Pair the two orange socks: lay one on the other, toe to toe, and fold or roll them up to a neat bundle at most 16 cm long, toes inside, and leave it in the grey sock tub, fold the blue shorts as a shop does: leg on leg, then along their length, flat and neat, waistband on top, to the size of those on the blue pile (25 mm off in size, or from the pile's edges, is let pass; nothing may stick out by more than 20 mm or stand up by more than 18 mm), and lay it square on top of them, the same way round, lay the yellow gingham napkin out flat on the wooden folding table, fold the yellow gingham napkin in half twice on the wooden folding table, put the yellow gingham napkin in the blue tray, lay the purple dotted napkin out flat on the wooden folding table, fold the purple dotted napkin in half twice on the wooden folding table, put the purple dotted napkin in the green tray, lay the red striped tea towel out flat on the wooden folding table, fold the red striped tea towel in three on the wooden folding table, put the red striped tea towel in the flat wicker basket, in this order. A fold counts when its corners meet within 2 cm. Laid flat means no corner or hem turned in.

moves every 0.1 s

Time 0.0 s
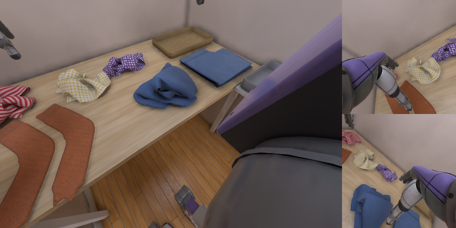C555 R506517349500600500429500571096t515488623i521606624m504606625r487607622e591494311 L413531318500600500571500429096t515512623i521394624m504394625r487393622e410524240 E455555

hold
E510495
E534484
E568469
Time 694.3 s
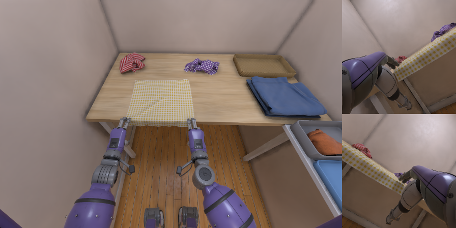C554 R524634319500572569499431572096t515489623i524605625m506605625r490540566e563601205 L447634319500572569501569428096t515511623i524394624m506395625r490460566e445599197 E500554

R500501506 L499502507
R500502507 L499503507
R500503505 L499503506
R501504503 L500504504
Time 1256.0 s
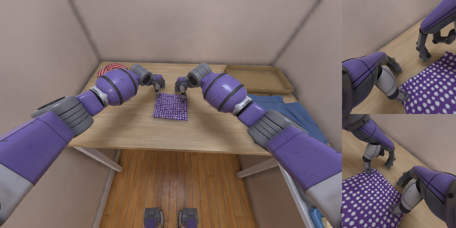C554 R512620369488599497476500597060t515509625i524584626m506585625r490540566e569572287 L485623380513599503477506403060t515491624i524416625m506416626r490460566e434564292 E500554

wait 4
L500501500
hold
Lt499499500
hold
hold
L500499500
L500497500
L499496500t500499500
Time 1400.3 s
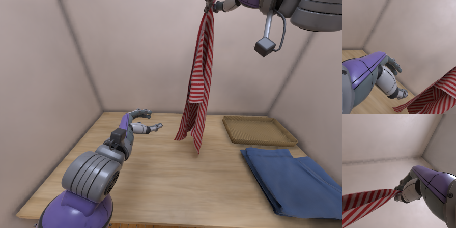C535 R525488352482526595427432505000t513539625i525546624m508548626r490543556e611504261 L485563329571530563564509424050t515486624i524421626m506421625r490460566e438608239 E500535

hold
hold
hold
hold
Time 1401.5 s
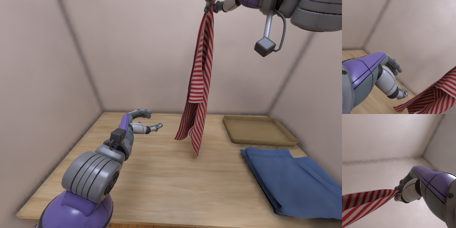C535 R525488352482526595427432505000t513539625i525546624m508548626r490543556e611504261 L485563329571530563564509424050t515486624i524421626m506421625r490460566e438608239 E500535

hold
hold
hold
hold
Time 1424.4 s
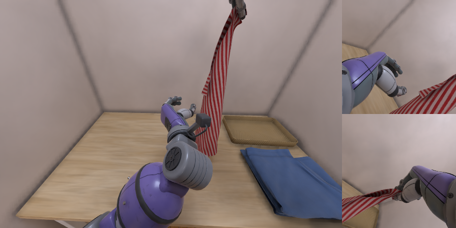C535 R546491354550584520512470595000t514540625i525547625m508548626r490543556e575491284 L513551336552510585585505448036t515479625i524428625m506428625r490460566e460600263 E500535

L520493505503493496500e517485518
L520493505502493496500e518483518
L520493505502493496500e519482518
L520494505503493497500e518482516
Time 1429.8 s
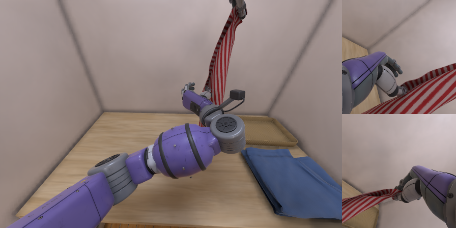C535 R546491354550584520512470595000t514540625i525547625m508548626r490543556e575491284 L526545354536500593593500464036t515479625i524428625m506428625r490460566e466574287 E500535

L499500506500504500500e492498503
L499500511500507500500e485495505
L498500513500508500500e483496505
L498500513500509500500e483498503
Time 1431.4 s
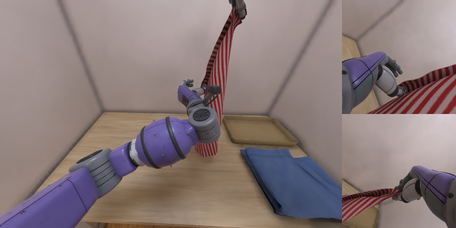C535 R546491354550584520512470595000t514540625i525547625m508548626r490543556e575491284 L525545362553500585585500447036t515479625i524428625m506428625r490460566e455573290 E500535

hold
hold
hold
hold
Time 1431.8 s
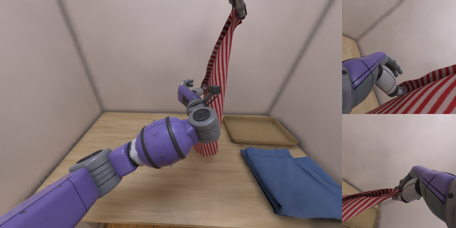C535 R546491354550584520512470595000t514540625i525547625m508548626r490543556e575491284 L525545362553500585585500447036t515479625i524428625m506428625r490460566e455573290 E500535

hold
hold
hold
hold
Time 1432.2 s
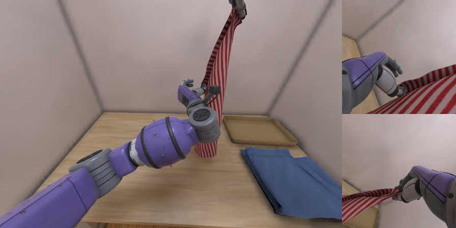C535 R546491354550584520512470595000t514540625i525547625m508548626r490543556e575491284 L525545362553500585585500447036t515479625i524428625m506428625r490460566e455573290 E500535

hold
hold
hold
hold
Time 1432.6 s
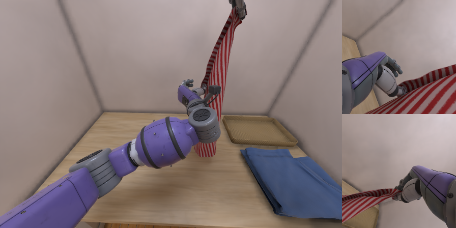C535 R546491354550584520512470595000t514540625i525547625m508548626r490543556e575491284 L525545362553500585585500447036t515479625i524428625m506428625r490460566e455573290 E500535

hold
hold
hold
hold
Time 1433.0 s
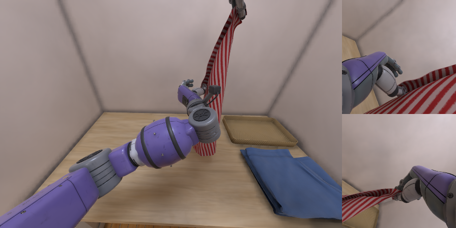C535 R546491354550584520512470595000t514540625i525547625m508548626r490543556e575491284 L525545362553500585585500447036t515479625i524428625m506428625r490460566e455573290 E500535

hold
hold
hold
hold
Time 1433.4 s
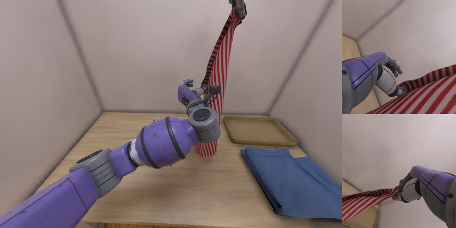C535 R546491354550584520512470595000t514540625i525547625m508548626r490543556e575491284 L525545362553500585585500447036t515479625i524428625m506428625r490460566e455573290 E500535

hold
hold
hold
hold
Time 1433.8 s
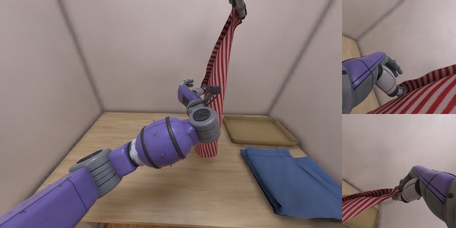C535 R546491354550584520512470595000t514540625i525547625m508548626r490543556e575491284 L525545362553500585585500447036t515479625i524428625m506428625r490460566e455573290 E500535

hold
hold
hold
hold
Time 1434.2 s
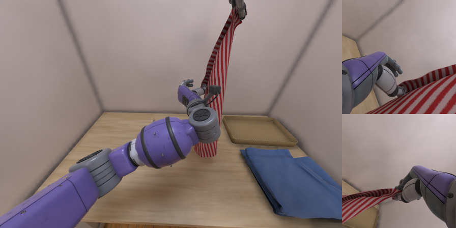C535 R546491354550584520512470595000t514540625i525547625m508548626r490543556e575491284 L525545362553500585585500447036t515479625i524428625m506428625r490460566e455573290 E500535

hold
hold
hold
hold
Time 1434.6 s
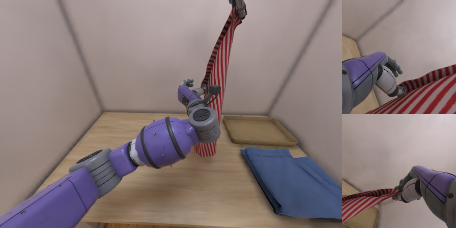C535 R546491354550584520512470595000t514540625i525547625m508548626r490543556e575491284 L525545362553500585585500447036t515479625i524428625m506428625r490460566e455573290 E500535

hold
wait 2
L501499504
L502499509
L502498511
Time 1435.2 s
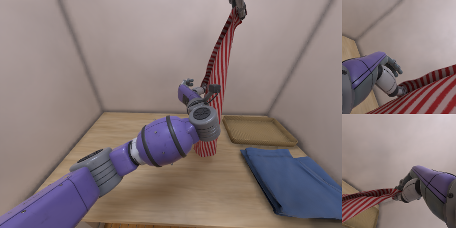C535 R546491354550584520512470595000t514540625i525547625m508548626r490543556e575492284 L526545364553500585585500447036t515479625i524428625m506428625r490460566e456572290 E500535

L502499509
L501499505
L501500501
hold
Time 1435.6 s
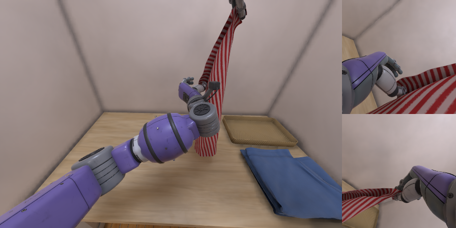C535 R546491354550584520512470595000t514540625i525547625m508548626r490543556e575491284 L526544366553500585585500447036t515479625i524428625m506428625r490460566e457571290 E500535

hold
hold
hold
L502500499t500494500i500505500m500504500
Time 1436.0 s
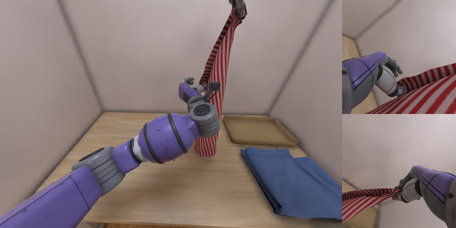C535 R546491354550584520512470595000t514540625i525547625m508548626r490543556e575491284 L526544366553500585585500447036t515479625i524428625m506428625r490460566e457571290 E500535

L504500498
L505500497t500494500i500505500m500505500
L505500497t500495500i500505500m500504500
L504500497t500495500i500505500m500504500
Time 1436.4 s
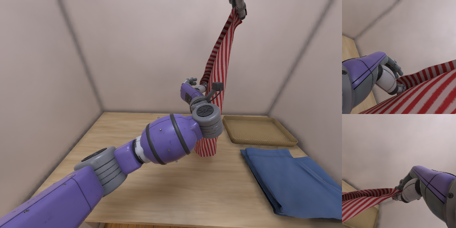C535 R546491354550584520512470595000t514540625i525547625m508548626r490543556e575491284 L528544365553500585585500447023t515472625i524434625m506434625r490460566e459572290 E500535

L504500497t500496500i500505500m500505500
Lt500495500i500505500m500505500
Lt499495500i500506500m500505500
Lt499495500i500506500m500505500
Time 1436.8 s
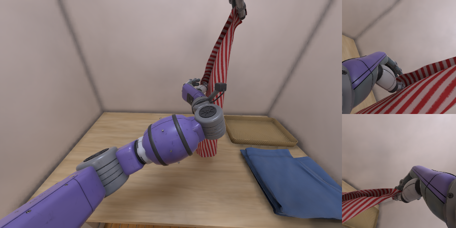C535 R546491354550584520512470595000t514540625i525547625m508548626r490543556e575491284 L529544364553500585585500447011t515466625i524441626m506440625r490460566e460572290 E500535

Lt500495500i500506500m500505500
L500500500t500495500i500506500m500505500
Lt500495500i500506500m500505500
Lt500494500i500507499m500505500
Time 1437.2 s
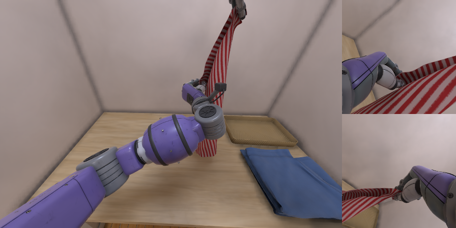C535 R546491354550584520512470595000t514540625i525547625m508548626r490543556e575491284 L529544364553500585585500447000t515460625i524447626m506446625r490460566e460572290 E500535

Lt500493499m500505500
Lt500492499m500506499
Lt501492497i498505498m499504498
Lt501483495i497508497m499509496r500500498
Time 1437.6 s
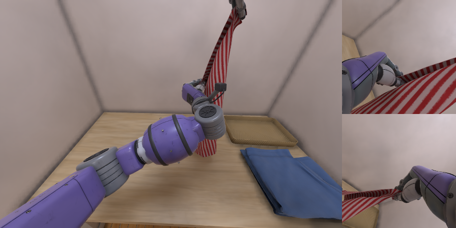C535 R546491354550584520512470595000t514540625i525547625m508548626r490543556e575491284 L529544364553500585585500447000t515461626i525450625m507447627r490460566e460572290 E500535

Lt502474490i496511495m498513493r500500497
Lt503471489i495512495m499513493r500500497
Li495511495m500513493r500500497
Lt503473490r500500497
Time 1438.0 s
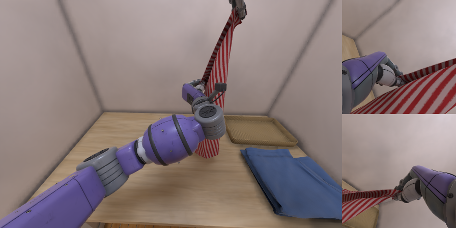C535 R546491354550584520512470595000t514540625i525547625m508548626r490543556e575491284 L529544364553500585585500447000t515459626i524450626m508449627r490460562e460572290 E500535

Lr500500497
Lr500499497
Lr500499497
Lr500499497
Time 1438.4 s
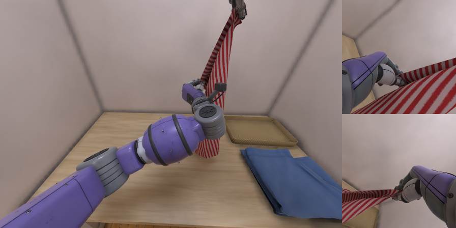C535 R546491354550584520512470595000t514540625i525547625m508548626r490543556e575491284 L529544364553500585585500447000t516459626i526449626m509448627r490459558e460572290 E500535

Lr500499498
hold
Lr500499499
hold
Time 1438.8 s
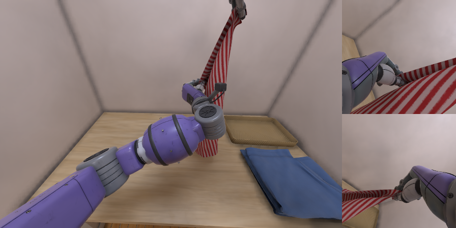C535 R546491354550584520512470595000t514540625i525547625m508548626r490543556e575491284 L529544364553500585585500447000t516459626i526449626m509448627r490458556e460572290 E500535

hold
hold
hold
hold
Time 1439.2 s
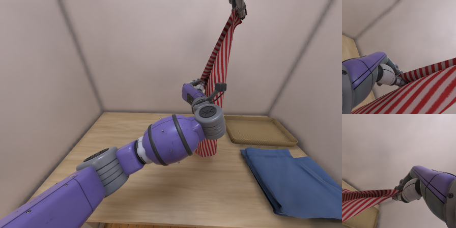C535 R546491354550584520512470595000t514540625i525547625m508548626r490543556e575491284 L529544364553500585585500447000t516459626i526449626m509448627r490457556e460572290 E500535

hold
hold
hold
R499500500501499501500 L496498500500500503500e493496503
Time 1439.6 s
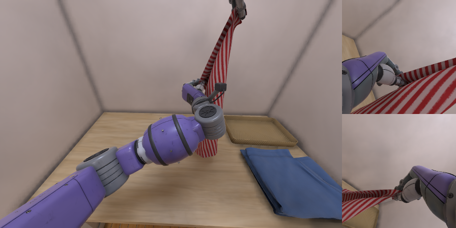C535 R546491354550584520512470595000t514540625i525547625m508548626r490543556e575491284 L529544364553500585585500447000t516459626i526449626m509448627r490457556e460572290 E500535

R499500499503498502500 L491496499501501507500
R499501499505496503500 L486494498501501511500
R498502499506494504500 L483493498501502513500
R499503499506494505500e517505495 L482493498501502515500
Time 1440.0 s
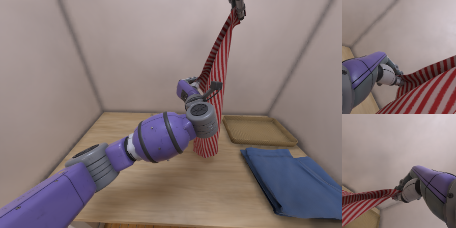C535 R545492354546584528508464593000t514540625i525547625m508548626r490543556e579493283 L524542364554507584583513445000t516459626i526449626m509448627r490457556e452569291 E500535

R499503499505494505500 L482493498501502515500
R499502499505494504500 L482492498501501515500e475488504
R499503499506494504500 L482493498501501515500e475487503
R499502499506494505500 L482492498501502515500e475487502
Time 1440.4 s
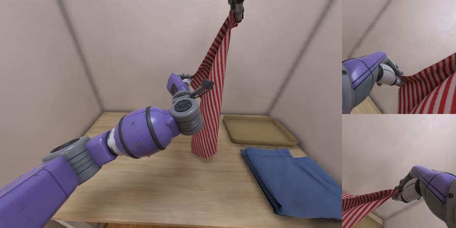C535 R545493354538584539502457590000t514540625i525547625m508548626r490543556e586496281 L516540363553518583577531444000t516459626i526450626m509448627r490457556e442565293 E500535

R499502499506494505500 L482492498501502515500e475487501
R498503500506494504500 L482491497501502515500e476486500
R498503500506494504500 L482489497501501515500e476484499
R499504499505494504500 L483488497501501515500
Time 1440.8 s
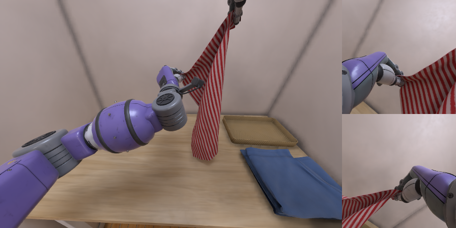C535 R543494354528582550497449586000t514540625i525547625m508548626r490543556e592501279 L508536361550528582566548443000t515459626i525450626m509448627r490457556e431559293 E500535

R500505499505495504500 L484487497501502515500
R499505500506495504500 L484486496501502515500
R499505500506494505500 L484485496501502515500
R499505499505494504500 L484485497500502515500
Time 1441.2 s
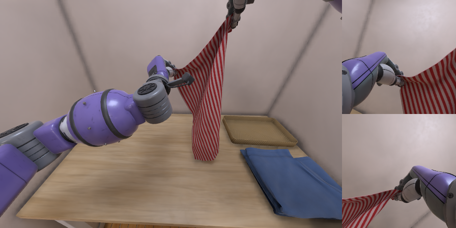C535 R543496354519579558494441581000t514540625i525547625m508548626r490543556e597506278 L501531360545538581552563442000t515459626i525450626m509448627r490457556e422552292 E500535

R499505499505494504500 L484485497501501515500e480478496
R499505500506494504500 L484485496501501515500e481477495
R499506500506494504500 L484485496501502515500e482479493
R498505499506494504500 L485483497501502514500e483480492
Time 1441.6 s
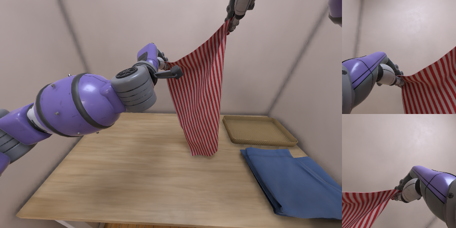C535 R542498354509575566491435575000t514540625i525547625m508548626r490543556e602511275 L494525358537546581536573442000t515459626i525450626m509448627r490457556e414543289 E500535

R498507499506494505500 L485483497501502515500e484480492
R497508500506494505500 L486481496501502515500e485479492
R497508500506494504500 L487480496501501515500e487478492
R497507500507493504500 L488478495501501515500
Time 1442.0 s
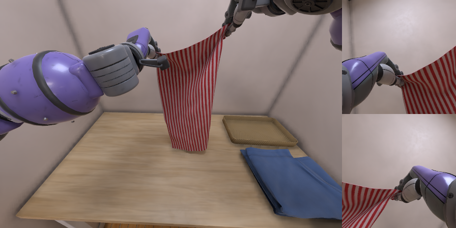C535 R540501354498569573489427568000t514540625i525547625m508548626r490543556e607516273 L488517357528552581517580442000t515459626i525450626m509448627r490457556e408534286 E500535

R496509500507493505500 L488479495501502515500
R496509500506494505500 L488480496500502515500
R497508500506494504500 L488479496501501514500
R498507500505494503500 L490483496501501511500
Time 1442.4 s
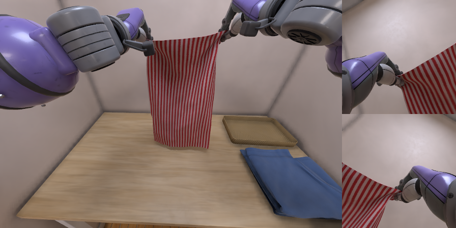C535 R538504354487561578488421559000t514540625i525547624m508548626r490543556e611523270 L482509355517556581498582443000t515459626i525450626m509448627r490457556e403526282 E500535

R499505500504496503500 L493488497500501508500
R499502500 L496493499500501505500
L499498500
hold
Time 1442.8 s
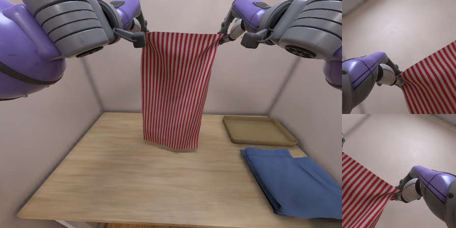C535 R538505355482557580488418556000t514540625i525547624m508548626r490543556e612525269 L480505354514557581490582443000t515459626i525450626m509448627r490457556e402523280 E500535

hold
R500500500
hold
hold
